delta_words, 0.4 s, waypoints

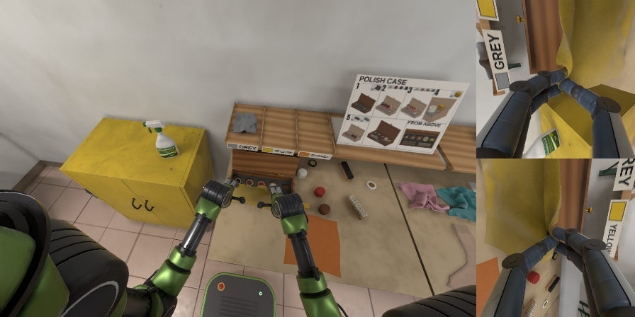R 153 757 382, -5 56 83, -3 -83 56, 0, tips 0 -6 146, 12 4 148, -12 5 147. L -20 751 414, 29 56 78, -19 83 -53, 0, tips 0 15 144, 12 3 145, -12 2 145. Base. Camera 1811, 0 80 60, 100 0 0

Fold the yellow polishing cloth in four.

R left 2 down 12 near 11 tipnear 1 open 1t500511496i500491496m500491497 L left 1 down 13 near 10 tipnear 1t500493498i500505498m500505498 B500500500
